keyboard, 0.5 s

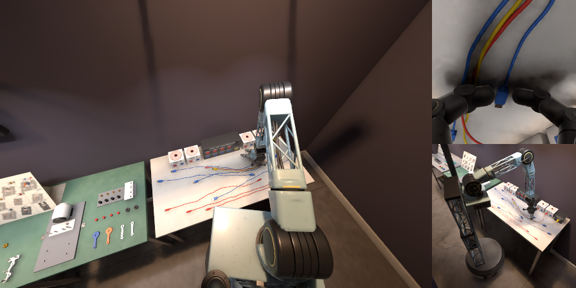R 338 1082 646, 13 97 22, -78 -4 63, 21, tips 0 -24 157, 30 124 157, 0 21 160, -30 118 163. Base. Head 6 53. Camera 1993, 0 80 61, 100 0 0

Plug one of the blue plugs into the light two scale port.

> f8 z3 ring 0 -1 1
